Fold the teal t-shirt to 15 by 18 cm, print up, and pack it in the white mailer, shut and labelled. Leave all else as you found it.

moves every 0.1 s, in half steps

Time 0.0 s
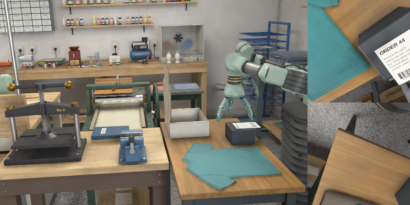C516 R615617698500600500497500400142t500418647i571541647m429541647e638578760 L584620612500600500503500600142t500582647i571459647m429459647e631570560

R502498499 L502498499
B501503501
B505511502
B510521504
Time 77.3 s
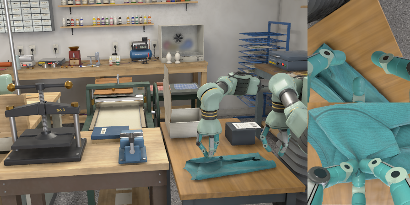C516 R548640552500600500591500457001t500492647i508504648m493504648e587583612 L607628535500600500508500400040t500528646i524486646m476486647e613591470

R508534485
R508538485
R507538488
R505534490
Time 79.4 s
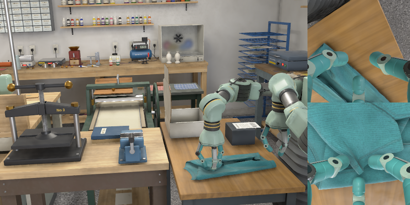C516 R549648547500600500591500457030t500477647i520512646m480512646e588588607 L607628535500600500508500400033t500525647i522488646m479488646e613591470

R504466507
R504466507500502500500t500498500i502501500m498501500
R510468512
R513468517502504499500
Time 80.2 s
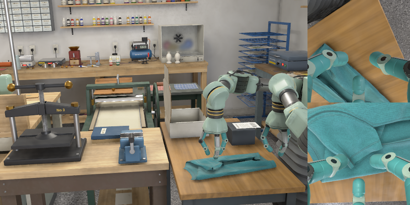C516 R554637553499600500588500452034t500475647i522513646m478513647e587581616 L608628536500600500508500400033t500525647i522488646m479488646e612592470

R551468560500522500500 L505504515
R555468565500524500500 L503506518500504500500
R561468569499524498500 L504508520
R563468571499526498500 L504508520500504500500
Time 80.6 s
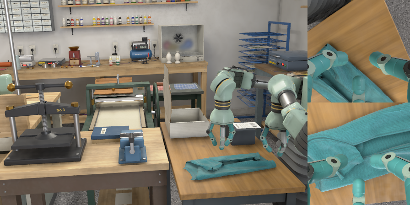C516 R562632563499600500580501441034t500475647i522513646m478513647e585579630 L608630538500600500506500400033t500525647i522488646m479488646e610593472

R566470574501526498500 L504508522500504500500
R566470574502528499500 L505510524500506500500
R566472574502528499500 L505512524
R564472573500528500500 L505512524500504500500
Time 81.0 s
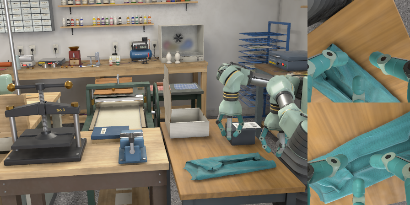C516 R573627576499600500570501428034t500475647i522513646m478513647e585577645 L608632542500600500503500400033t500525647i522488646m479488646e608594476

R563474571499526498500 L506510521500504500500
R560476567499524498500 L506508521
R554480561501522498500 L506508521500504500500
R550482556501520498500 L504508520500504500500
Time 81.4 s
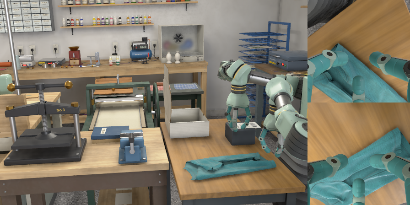C516 R583623588499600500558500419034t500475647i522513646m478513647e587577657 L609634545500600500501500400033t500525647i522488646m479488646e606596479

R544484547501518498500 L503508516
R537486539500514500500 L503506511501504502500
R527490527500510500500 L505504509
R518492520500508500500
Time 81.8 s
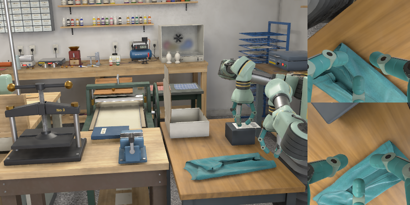C516 R589621595499600500550500414034t500475647i522513646m478513647e589576664 L609636548500600500499500400033t500525647i522488646m479488646e604597481

R512494511
L501498502
hold
R502498499
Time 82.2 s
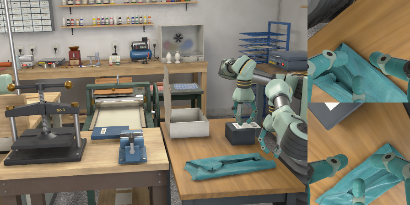C516 R590621597500600500548500412034t500475647i522513646m478513647e590576665 L609636548500600500499500400033t500525647i522488646m479488646e604597482

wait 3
R502498499
L504498499
hold
R502498499
hold
hold
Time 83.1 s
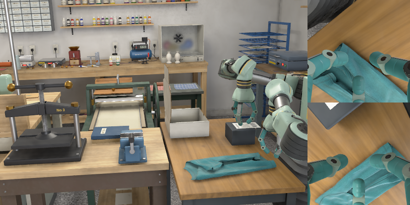C516 R590621596500600500548500412034t500475647i522513646m478513647e590576665 L609636548500600500499500400033t500525647i522488646m479488646e604597481

R501498502 L502498501500502500500t500503500i503498501m497498501
R499498504 L501498504500504500500
R498498509 L502498506500510500500
R497498511 L500498508500514500500
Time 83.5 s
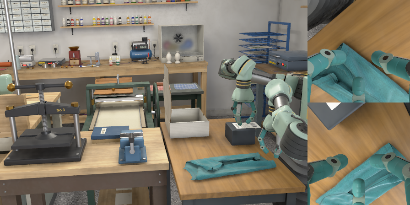C516 R590621597500600500548500412034t500475647i522513646m478513647e590576665 L609636548500600500495500400039t500528647i524486647m476486647e604597482

R494498516 L499498511498520501500m499500500
R493498519 L500500513498522501500
R490496522 L498500515500528500500
R489496524 L498500515500530500500
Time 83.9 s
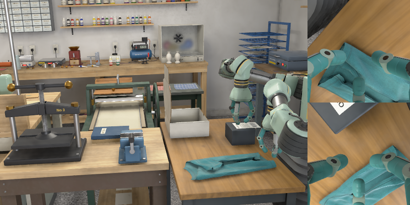C516 R588621600500600500548500412034t500475647i522513646m478513647e591576668 L608636550500600500481500402040t500528647i524486647m476486647e603596484

R489496524 L497500518500534500500
R489498526 L499502519500536500500
R489498526 L500502521500540500500
R487498527 L498502521500540500500
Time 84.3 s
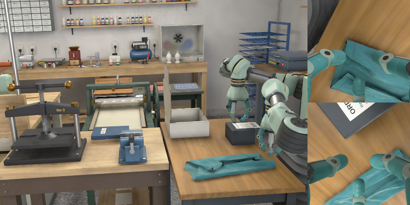C516 R585621605500600500548500412034t500475647i522513646m478513647e593576672 L608637554500600500460500408040t500528647i524486647m476486647e602595486

R487496527 L498502521500542500500
R489498524 L496504522500542500500
R490498524 L498504521500544500500
R492498521 L498504520500544500500
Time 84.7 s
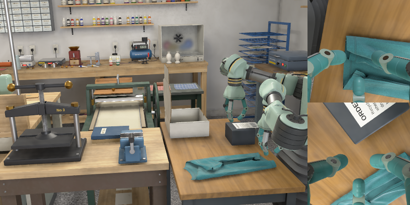C516 R583621609500600500548500412034t500475647i522513646m478513647e595576676 L607638557500600500438500422040t500528647i524486647m476486647e600593489

R493496517 L498504521500542500500
R494496514 L498504520500540500500
R495498510 L498504520500540500500
R498498507 L499504519500538500500
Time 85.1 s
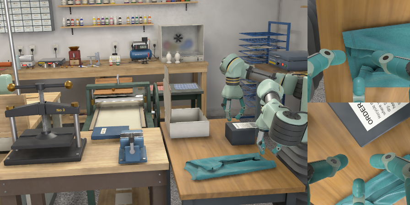C516 R581621612500600500548500412034t500475647i522513646m478513647e596576678 L606639561500600499421500439040t500528647i524486647m476486647e599591493

L499504517501536502500
L498506515501532502500
L498506513500528500500
L500506513500526500500
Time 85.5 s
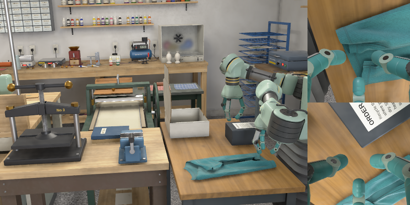C516 R581621612500600500548500412034t500475647i522513646m478513647e596576679 L605640564500600499410500456040t500528647i524486647m476486647e598590495

R502498499 L502508512500522500500
L503512510500520500500
L503516510500520500500
L502520508500518500500
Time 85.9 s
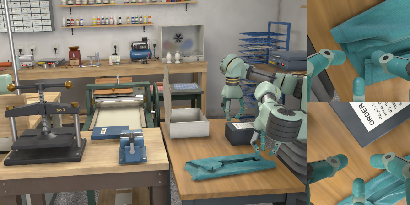C516 R581621612500600500548500412034t500475647i522513646m478513647e596576679 L605643566500600499406500467040t500528647i524486647m476486647e597591497

L500522508500518500500
L500520506500516500500
L501516504500512500500
L503512503501508502500
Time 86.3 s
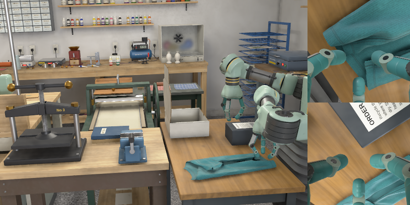C516 R581621612500600500548500412034t500475647i522513646m478513647e596576679 L605647567500600499403500476040t500528647i524486647m476486647e596592498

L502506501
hold
hold
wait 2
L502500499502496499500t500502500i502499500m498499500
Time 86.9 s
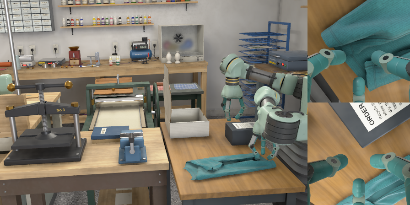C516 R581621612500600500548500412034t500475647i522513646m478513647e596576679 L605647567499600499403499477040t500528647i525486647m476486647e596593499

L499504498502490499500
L498508499502482499500
L497512497500474500500
L497514497500472500500
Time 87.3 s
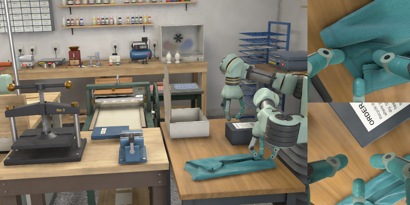C516 R581621612500600500548500412034t500475647i522513646m478513647e596576679 L604649567500600500406500466044t500530647i526485647m474485647e596595498

L497514497502470499500
L497512497502476499500
L497508497502480499500
hold
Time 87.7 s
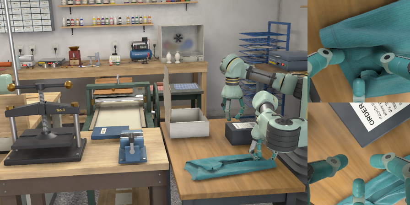C516 R581621612500600500548500412034t500475647i522513646m478513647e596576679 L603651566500600501412500453044t500530647i526485647m474485647e597598497

hold
L502500499
hold
hold
hold
Li499500500
hold
Li499500499
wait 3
L501500498
L501502498
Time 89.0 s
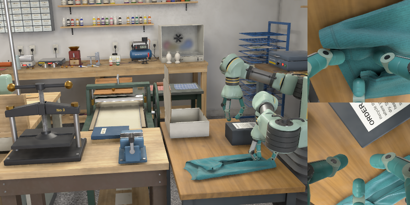C516 R581621612500600500548500412034t500475647i522513646m478513647e596576679 L603652566500600501412500452043t500530647i525485646m474485647e597599497

Li501499501
L502502499
L502502499
hold
Lt500501500
L502504499
hold
L502502499
Li502500501m500500499
L499502498
Lt500497499i496502499m505503498
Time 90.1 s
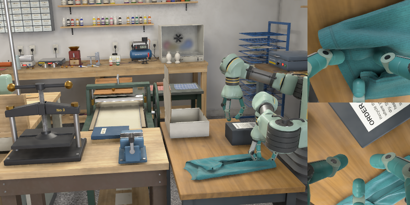C516 R581621612500600500548500412034t500475647i522513646m478513647e596576679 L603652566500600501412501452044t500530646i526485646m474485646e597599497

L497502497t500489496i487508495m514508495
L497502497500500500500t500480492i476514488m524514488
L498502499t500474487i470518480m530517480
L498500499t500480490i477513484m523513484
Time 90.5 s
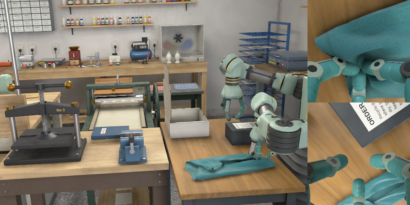C516 R581621612500600500548500412034t500475647i522513646m478513647e596576679 L602653566501600501412501452001t500512640i506496637m494497637e597599496

Lt500490496i488507494m512506495
L498502499t500491497i489506495m510505496
L498504499t500492497i491506496m509505497
L498506499t500491498i492505498m507503499
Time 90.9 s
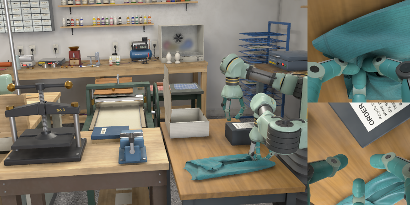C516 R581621612500600500548500412034t500475647i522513646m478513647e596576679 L602653566500600501412501452001t500512643i506496640m495498639e597600496

L499504498t500493499i495503500m504501501
L498504499t500495499i497502500m503501501
L497504497t500499500i502500502m498499502
L497504497t500503502i506498504m493497504
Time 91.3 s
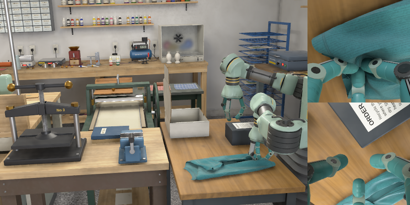C516 R581621612500600500548500412034t500475647i522513646m478513647e596576679 L601653566500600501412500452002t500511644i507494643m494496643e597600496

L497504497t500505502i507497504m491496504
L497504497t500501501i503500502m499500501
L497504497t500496498i497504498m507504497
L495504497t500488494i487509491m516509490
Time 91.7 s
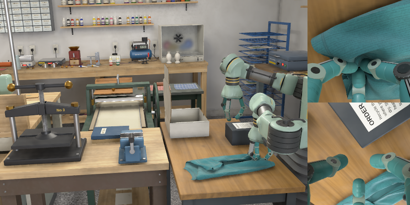C516 R581621612500600500548500412034t500475647i522513646m478513647e596576679 L600653565500600501412501452003t500510644i507494643m493495644e597599495

L495502497t500480488i478515482m525514480
L495502497t500478486i476516479m526516477
hold
Lm524516478
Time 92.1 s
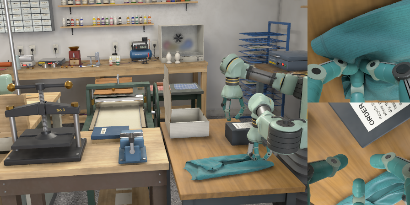C516 R581621612500600500548500412034t500475647i522513646m478513647e596576679 L599653565500600501412501452000t500509644i505494642m495495643e597599495

L502504499
hold
Li476517479
L502502499
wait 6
L499496498
L499494498
L495486497
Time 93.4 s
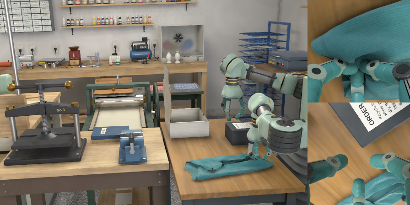C516 R581621612500600500548500412034t500475647i522513646m478513647e596576679 L599653565500600501412501452000t500509644i505494642m495495643e597599495

L493478498498500501500
L489470497
L488464495
L486462496
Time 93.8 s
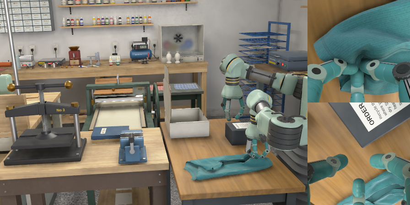C516 R581621612500600500548500412034t500475647i522513646m478513647e596576679 L597649565500600500412500452000t500509644i505494642m495495643e597596495

L484462494
L480462496
L477462494
L473460494
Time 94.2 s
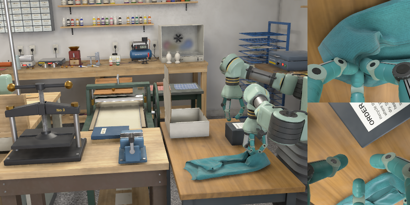C516 R581621612500600500548500412034t500475647i522513646m478513647e596576679 L594643564500600500412500452000t500509644i505494642m495495643e598591495

L468460491
L464460490
L460460491
L460462491
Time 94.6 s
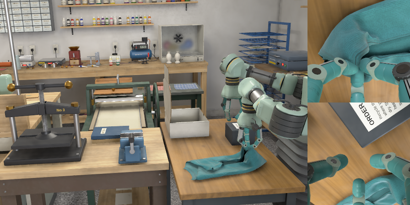C516 R581621612500600500548500412034t500475647i522513646m478513647e596576679 L587636562500600500412500452000t500509644i505494642m495495643e599585494

L460464491
L460468491
L460472491
L459474489
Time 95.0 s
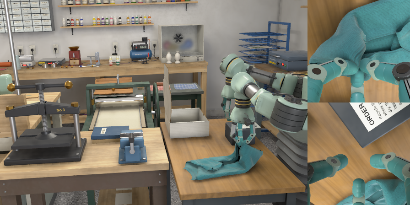C516 R581621612500600500548500412034t500475647i522513646m478513647e596576679 L580631561501600500412500452000t500509644i505494642m495495643e599581494

L457476490
L457478490
L457480490
L457484490
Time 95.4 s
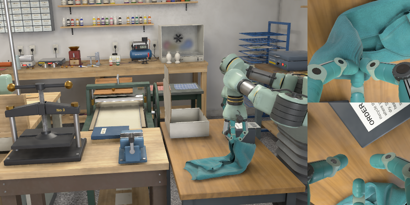C516 R581621612500600500548500412034t500475647i522513646m478513647e596576679 L572627559501600500412500452000t500509644i505494642m495495643e600577495

L457488490
L457496490
L457502490
L457510490
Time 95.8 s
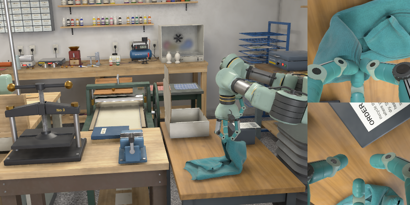C516 R581621612500600500548500412034t500475647i522513646m478513647e596576679 L564626557501600500412500452000t500509644i505494642m495495643e599576497

L455514489
L455518489
L455520491
L460522491
